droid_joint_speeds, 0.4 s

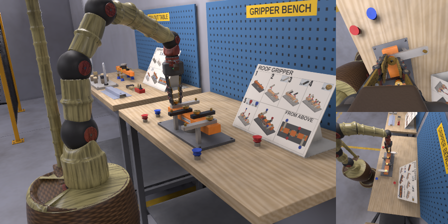R joints -27 6 23 87 0 64 -51, 533 255 124, 0 0 -100, 98 -21 0, 28. Torso joints 80. Base. Camera -117 -1114 521, 39 88 -29, 90 -43 -8

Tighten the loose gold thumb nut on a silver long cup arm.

[0.00, 0.00, 0.00, 0.00, 0.00, 0.00, 2.18, 0.89, 0.000, 0.000, 0.000, 0.000]
